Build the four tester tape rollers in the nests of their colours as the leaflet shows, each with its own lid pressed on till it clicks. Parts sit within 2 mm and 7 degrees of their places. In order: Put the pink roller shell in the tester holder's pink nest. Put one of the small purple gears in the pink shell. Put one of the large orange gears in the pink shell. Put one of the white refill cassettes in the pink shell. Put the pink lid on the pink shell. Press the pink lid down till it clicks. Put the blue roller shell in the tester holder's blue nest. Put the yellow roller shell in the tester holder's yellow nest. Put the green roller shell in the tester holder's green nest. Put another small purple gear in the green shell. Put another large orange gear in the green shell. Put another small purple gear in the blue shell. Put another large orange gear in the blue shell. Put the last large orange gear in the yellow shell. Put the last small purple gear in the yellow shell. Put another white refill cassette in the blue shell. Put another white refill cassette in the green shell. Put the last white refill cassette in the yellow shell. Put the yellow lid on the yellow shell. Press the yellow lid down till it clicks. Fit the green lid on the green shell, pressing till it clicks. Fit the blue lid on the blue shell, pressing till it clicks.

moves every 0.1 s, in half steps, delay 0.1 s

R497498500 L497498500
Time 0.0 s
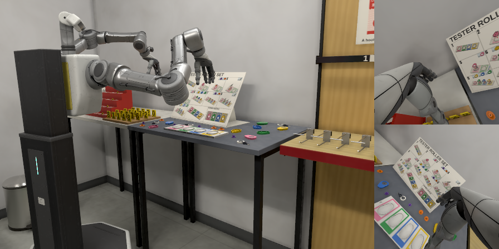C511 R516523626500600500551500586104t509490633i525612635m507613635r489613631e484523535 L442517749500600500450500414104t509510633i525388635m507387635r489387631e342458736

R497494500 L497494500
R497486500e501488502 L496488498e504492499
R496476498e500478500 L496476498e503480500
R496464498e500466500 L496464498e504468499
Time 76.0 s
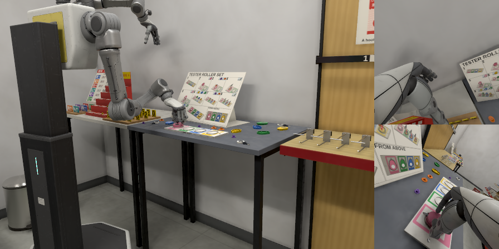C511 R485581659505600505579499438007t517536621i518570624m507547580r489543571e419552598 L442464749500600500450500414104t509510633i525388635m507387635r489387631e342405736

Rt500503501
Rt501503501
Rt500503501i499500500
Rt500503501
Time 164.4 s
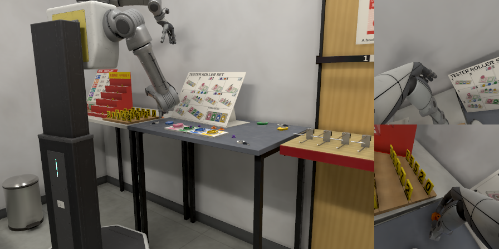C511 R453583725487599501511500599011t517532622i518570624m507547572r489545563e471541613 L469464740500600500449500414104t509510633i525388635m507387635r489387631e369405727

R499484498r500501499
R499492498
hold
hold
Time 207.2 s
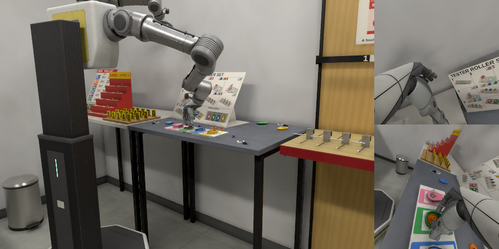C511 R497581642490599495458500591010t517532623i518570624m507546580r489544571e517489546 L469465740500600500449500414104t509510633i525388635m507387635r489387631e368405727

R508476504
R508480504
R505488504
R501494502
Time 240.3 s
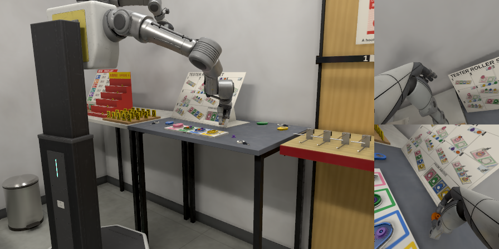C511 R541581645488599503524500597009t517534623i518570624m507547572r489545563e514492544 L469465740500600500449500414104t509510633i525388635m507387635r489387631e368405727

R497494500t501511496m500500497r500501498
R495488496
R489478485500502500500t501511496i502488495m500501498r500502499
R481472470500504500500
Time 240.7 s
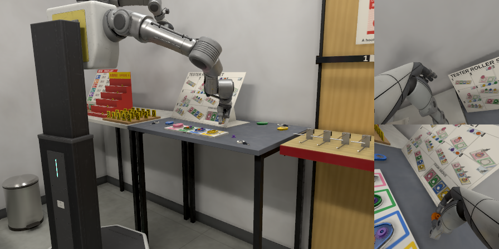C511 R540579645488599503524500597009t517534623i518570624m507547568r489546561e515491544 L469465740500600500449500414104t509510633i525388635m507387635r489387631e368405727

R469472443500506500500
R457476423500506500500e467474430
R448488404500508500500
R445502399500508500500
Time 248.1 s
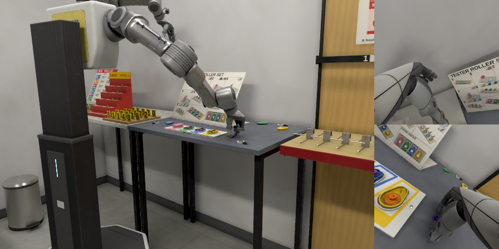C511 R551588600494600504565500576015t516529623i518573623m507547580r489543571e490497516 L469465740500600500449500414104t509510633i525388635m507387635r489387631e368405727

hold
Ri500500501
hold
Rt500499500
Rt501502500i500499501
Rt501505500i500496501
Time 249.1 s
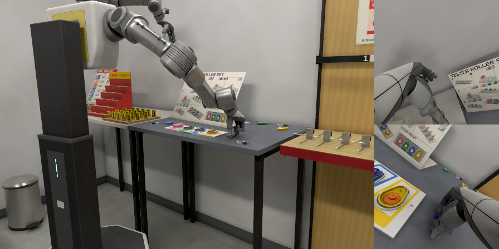C511 R551588601495600505565500576007t517535622i518568624m507547580r489543571e490497517 L468465740500600500449500414104t509510633i525388635m507387635r489387631e368405727

Rt501505500i500495500
Rt501505500i500496501
R496500498t500502499i500499500
R496498498t501505498i501496498m500500498r500500499
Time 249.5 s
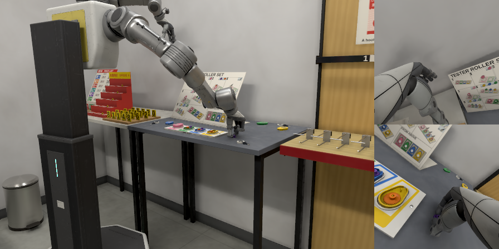C511 R551588601495600505565500576002t517538623i519565624m507547580r489543571e490497516 L468464740500600500449500414104t509510633i525388635m507387635r489387631e368405727

R496494498t501508496i501493496m500500496r500500497
R496484498t501508497i501492496r500500497
R497474500t501509497i501491496m500500496r500500497
R497468500t501509497m500500497r500500497
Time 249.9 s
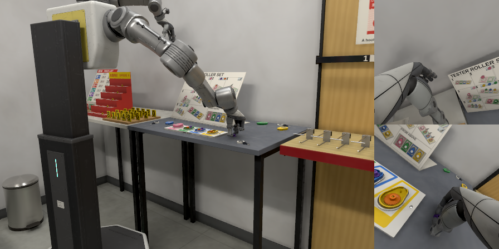C511 R551586600494600505565500576002t518538623i518565624m507547577r489543568e490496516 L469465740500600500449500414104t509510633i525388635m507387635r489387631e368405727

R497470500t501509497m500500497r500500497
R497476500t501509497m500500497r500500497
R499486498
R499492498t501509497m500500497r500501497
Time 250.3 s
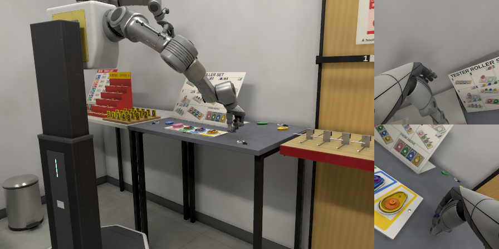C511 R551581600495600505565500576002t518538623i518565624m507547573r489543564e491493514 L468464740500600500449500414104t509510633i525388635m507387635r489387631e368405727

hold
Rt501509496m500500497r500501498
R496496501t501509496m500501498r500501498
Rt501509497m500501498
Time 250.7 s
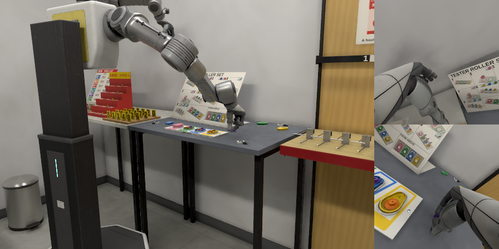C511 R551581600494600505565500576002t518538623i518565624m507547569r489545562e491492514 L469465740500600500449500414104t509510633i525388635m507387635r489387631e368405727

R497492500t501509497m500501499r500502499
R497488500t501509497m500501499
R490480507500494500500t501509497
R477474516500486500500t501509497
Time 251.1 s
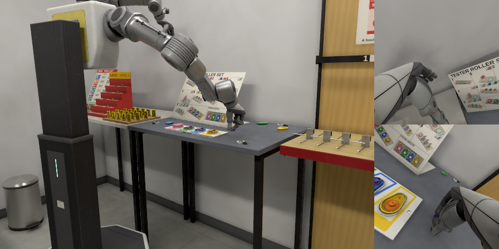C511 R551579600494600505565500576002t518538623i518565624m507549568r489547560e491491514 L469465740500600500449500414104t509510633i525388635m507387635r489387631e368405727

R459472535500474500500t501509497
R442478549500462500500t500509497
R431488562500452500500t500509497
R425498567500448500500t500509496
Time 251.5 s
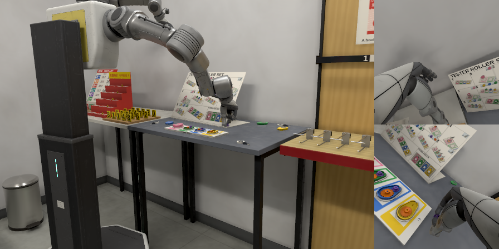C511 R542575608494600503547500588002t518538623i518565624m507549568r489547560e496484515 L468464740500600500450500414104t509510633i525388635m507387635r489387631e368405727

R434510555501456502500t500509496
R449518539501468502500t500509496
R469522522501482502500t500509497
R483520510501490502500t500509497
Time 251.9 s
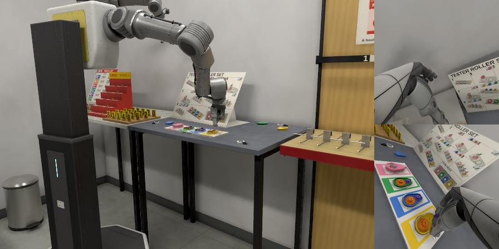C511 R530578619494600501521500598003t518538623i518565624m507549568r489547560e505479523 L469465740500600500449500414104t509510633i525388635m507387635r489387631e368405727

R492516503t500509497
R496510501t500509496
Rt500509496
R497500500t500509497
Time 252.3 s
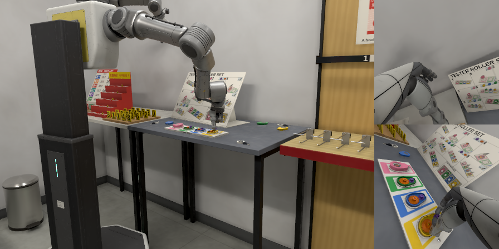C511 R529581620493600501519500598002t518538623i518565624m507549568r489547560e506481525 L469464740500600500449500414104t509510633i525388635m507387635r489387631e368405727

Rt500509497
Rt500509497
Rt500509496
Rt500509496
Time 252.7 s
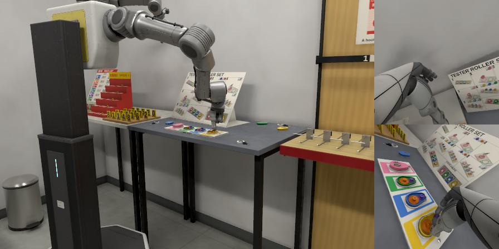C511 R529581620493600501519500598002t518538623i518565624m507549568r489547560e506482525 L469465740500600500450500414104t509510633i525388635m507387635r489387631e368405727

Rt500509497
Rt500509497
Rt500509497
Rt500509497
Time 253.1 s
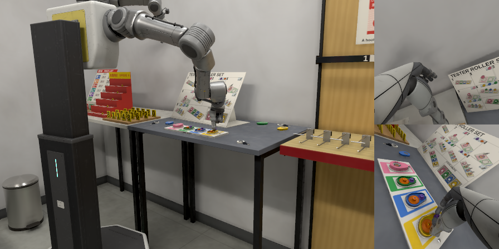C511 R529581620493600501519500598002t518538623i518565624m507549568r489547560e506482525 L469465740500600500449500414104t509510633i525388635m507387635r489387631e368405727

R494500499t500509497
R494502499t500509496
R496506498t500509496
R497506500t500509496
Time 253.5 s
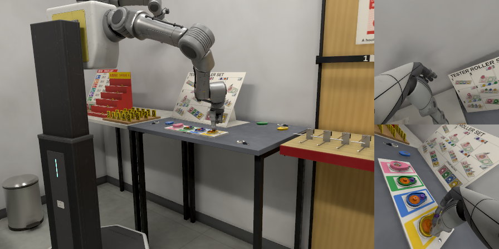C511 R529582620493600501519500598002t518538623i518565624m507549568r489547560e506482525 L469465740500600500449500414104t509510633i525388635m507387635r489387631e368405727

R497506500t500509497
Rt500509497
Rt500509497
Rt500509497
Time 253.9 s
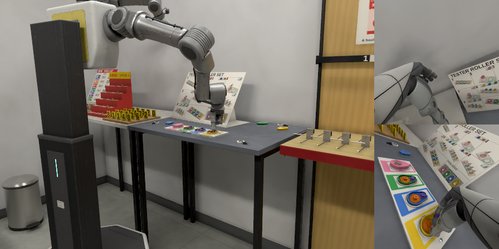C511 R529583620493600501519500598003t518538623i518565624m507549568r489547560e506483525 L469465740500600500449500414104t509510633i525388635m507387635r489387631e368405727

Rt500509497
Rt499507498i501493497
Rt500502499i501498499
Rt500499500i500501500
hold
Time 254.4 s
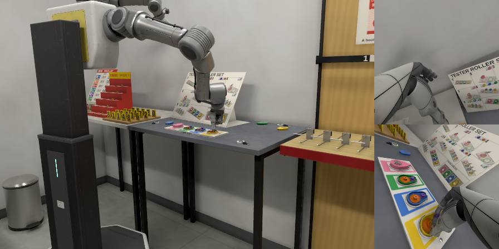C511 R529583620493600501519500598003t518538623i519565624m507549568r489547560e506483525 L468465740500600500449500414104t509510633i525388635m507387635r489387631e368405727

Rt500498500
Ri500502500
Rt499495500i499504500
Rt499492500i499507500m500499504r500499503
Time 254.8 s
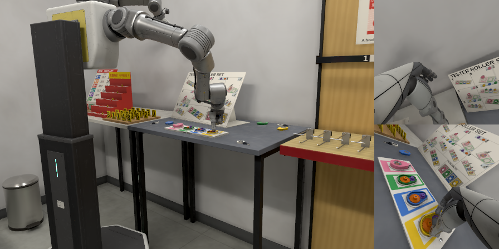C511 R529583620493600501519500598004t517537623i519566624m507549568r489547560e506483525 L469465740500600500449500414104t509510633i525388635m507387635r489387631e368405727

Rt499492500i499505500m500498507r500499506
Rt499494500m500498508r500499506
Ri500499500m500500507r500499506
Ri500497500m500500505r500498505
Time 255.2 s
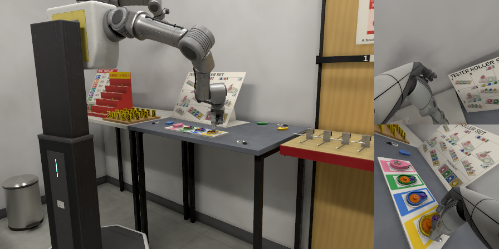C511 R529583620493600501519500598012t516531622i518572624m507546575r489545566e506483525 L469465740500600500449500414104t509510633i525388635m507387635r489387631e368405727

hold
R496496498m500500502r500499502
R497494500t500499501
R497488500
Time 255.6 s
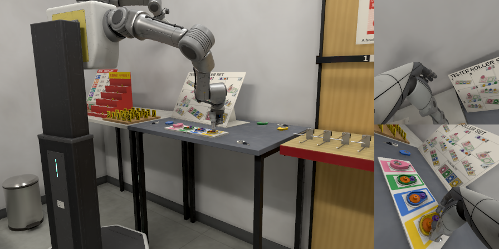C511 R529583619493600501519500598012t516530622i518570624m507547579r489544571e506483525 L469465740500600500449500414104t509510633i525388635m507387635r489387631e368405727

R499480498t500501500
R503474498t500503500
R509472499
R512474499
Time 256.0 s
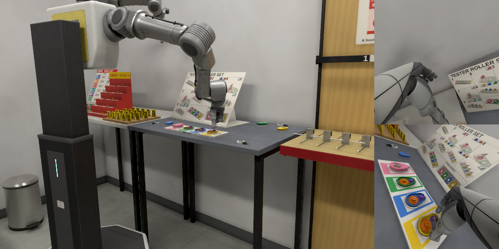C511 R530579619493600501519500598011t516531623i518569624m507547580r489543571e507480525 L468464740500600500449500414104t509510633i525388635m507387635r489387631e368405727

R509480499
R503488498
R500494497
R499496498
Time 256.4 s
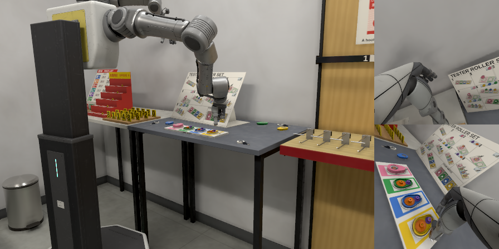C511 R532576619493600501519500598010t517532623i518569624m507547580r489543571e509475525 L469465740500600500449500414104t509510633i525388635m507387635r489387631e368405727

R497496500
hold
hold
R500496493500506497500t500499500i500501500
R503494483500512497500t499495500i499505500
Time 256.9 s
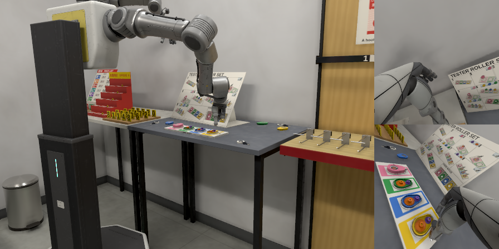C511 R532576619493600501519500598010t517532623i518569624m507547580r489543571e509475526 L469465740500600500449500414104t509510633i525388635m507387635r489387631e368405727

R508490467499524498500t499492500i499508500
R514486455499536498500t499491500i499509500
R521486440499550498500
R526486430500558497500
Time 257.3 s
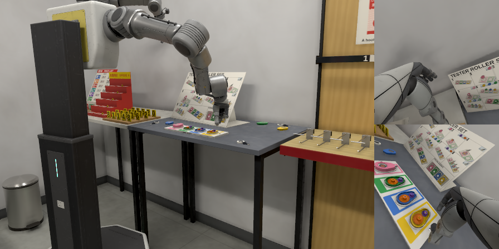C511 R535574612494600502538500592023t515524623i517578624m507547580r489544571e501480518 L469465740500600500449500414104t509510633i525388635m507387635r489387631e368405727

R528490423499562496500
R530492422496564495500
R531496423495564496500
R531502423496564498500
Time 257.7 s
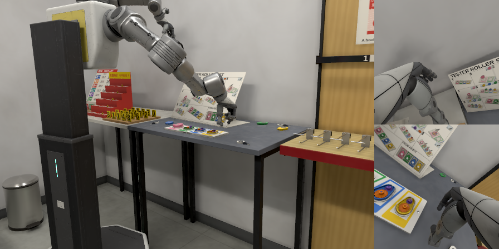C511 R542572597497600504574500567025t515522623i517580624m507547580r489543571e481493507 L468464740500600500450500414104t509510633i525388635m507387635r489387631e368405727

R531506423496564498500
R531510423496564498500
R529512427495562496500
R527516428495562496500
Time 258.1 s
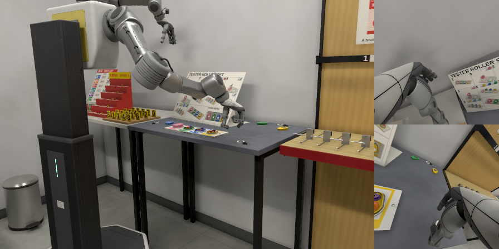C511 R549573581499600503596500529025t515522623i517580624m507547580r489543571e467506507 L469465740500600500449500414104t509510633i525388635m507387635r489387631e368405727

R523520439496552498500
R517524456497540500500
R510526473497524500500
R505524486497512500500
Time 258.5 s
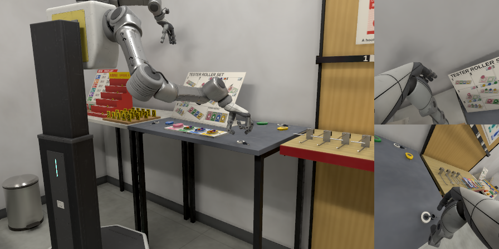C511 R554578569500600501600500495025t515522623i517580624m507547580r489543571e460516512 L469465740500600500449500414104t509510633i525388635m507387635r489387631e368405727

R501516494497506500500
R497510500
hold
R497500500
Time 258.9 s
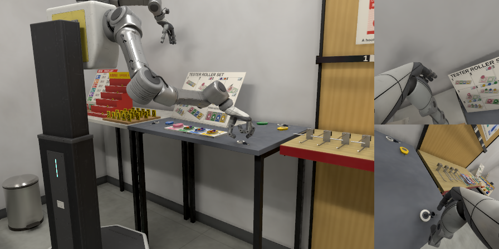C511 R554582568500600500600500491025t515522623i517580624m507547580r489543571e459519515 L469465740500600500449500414104t509510633i525388635m507387635r489387631e368405727

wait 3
R501504512
R502510523500498500500
R501516532
R501518532e513516525
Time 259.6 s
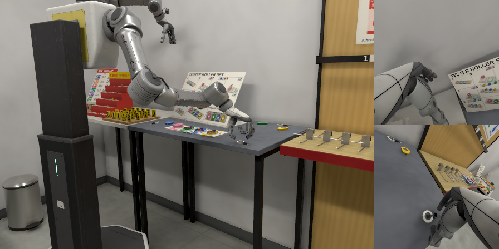C511 R555583571500600500600500492025t515522623i517580624m507547580r489543571e460521517 L468464740500600500450500414104t509510633i525388635m507387635r489387631e368405727

R500518520e508512519
R499512508e504508509
Re501504504
hold
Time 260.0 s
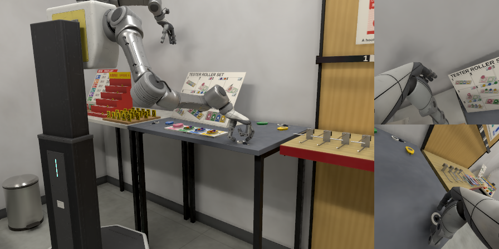C511 R555587575500600500600500492025t515522623i517580624m507547580r489543571e462523520 L469465740500600500449500414104t509510633i525388635m507387635r489387631e368405727

hold
hold
Rt500503500i500498500
Rt501506500i501495500
Ri501495500
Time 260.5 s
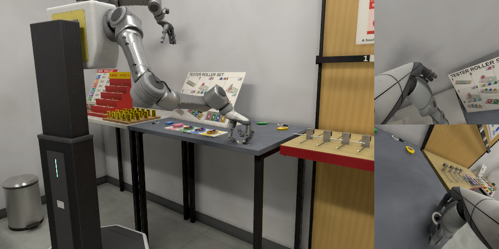C511 R555587575500600500600500492025t515522623i517580624m507547580r489543571e462524520 L469465740500600500449500414104t509510633i525388635m507387635r489387631e368405727

Rt501505500i501495500
Rt501505500i500495500
Rt501505500i500495500
Rt501505500i500495500
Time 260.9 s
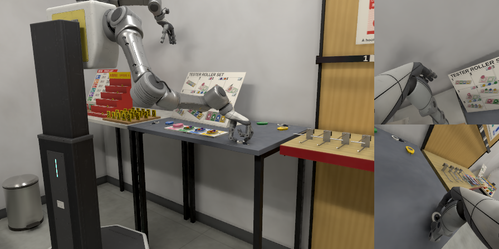C511 R555587575500600500600500492014t516529623i518573624m507547580r489543571e462523520 L469465740500600500449500414104t509510633i525388635m507387635r489387631e368405727

Rt500501500i500499500
Rt501505498i501495498m500500499
Rt501507497i501494497m500500497r500500497
Rt501508498i501493497m500500496
Ri501492497r500500497
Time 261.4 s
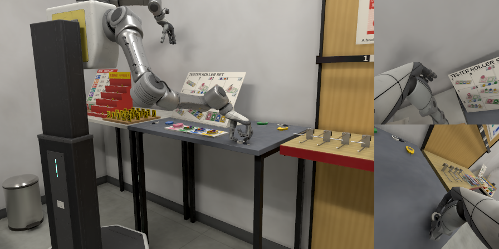C511 R555587575500600500600500492012t516531623i518571624m507547579r489544570e462523520 L469465740500600500449500414104t509510633i525388635m507387635r489387631e368405727

Rt501509498i502491497m500500497r500500497
Rt501510497i502490496m500500497r500500497
Rt501511497i502489496m500500497r500500497
Rt501511497m500500497r500501497
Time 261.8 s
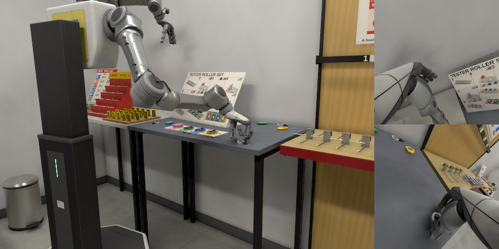C511 R555587575500600500600500492012t516531623i518572624m507547574r489544566e462523520 L469465740500600500449500414104t509510633i525388635m507387635r489387631e368405727

Rt501512496i501488495m500500497
Rt501513496i502487495r500501498
R499496498t501514496i502486495m500501498r500501498
Rt501512496i502488495m500501498
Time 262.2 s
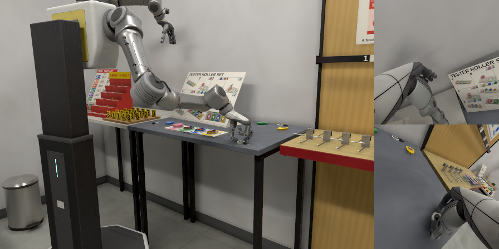C511 R555587575500600500600500492012t516531623i518571624m507547571r489545563e462523520 L469465740500600500449500414104t509510633i525388635m507387635r489387631e368405727

R497494500t501508497i501492497m500501498r500501498
R497492500t501507498i501493498
R497484500t501507498i501493497
R497478500t501507498
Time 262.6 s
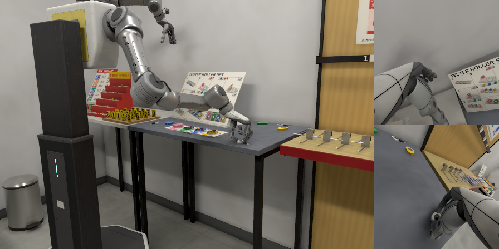C511 R555586575500600500600500492012t516531623i518572624m507548568r489546560e462523520 L469465740500600500449500414104t509510633i525388635m507387635r489387631e368405727

R497474500r500500501
R497474500
R499480498
R497486500
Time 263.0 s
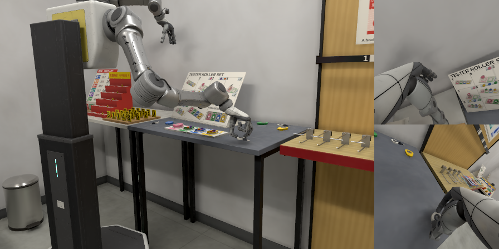C511 R555582575500600500600500492012t516531623i518572624m507548568r489546561e462522519 L469465740500600500449500414104t509510633i525388635m507387635r489387631e368405727

R497492500
hold
hold
R497492500
